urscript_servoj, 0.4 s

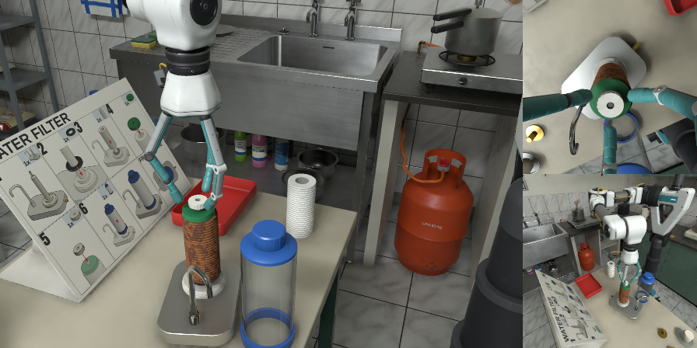R joints 91 11 -97 79 -88 83 41, 510 97 214, 0 0 -100, -89 -45 0, 44, tips 0 -28 200, 25 15 200, -24 14 200. Torso joints 512. Camera 229 685 618, 25 -83 -49, -96 -29 0
servoj([1.5922, 0.1873, -1.6937, 1.3786, -1.5340, 1.4544, 0.7165])
rq_move(191)
set_thumb([0.000, -0.028, 0.200])
set_index([0.025, 0.015, 0.200])
set_middle([-0.024, 0.014, 0.200])
set_torso([0.512])

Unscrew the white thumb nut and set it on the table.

servoj([1.5889, 0.1878, -1.6978, 1.3782, -1.5354, 1.4489, 1.0935])
rq_move(192)
set_thumb([0.000, -0.028, 0.199])
set_index([0.025, 0.014, 0.200])
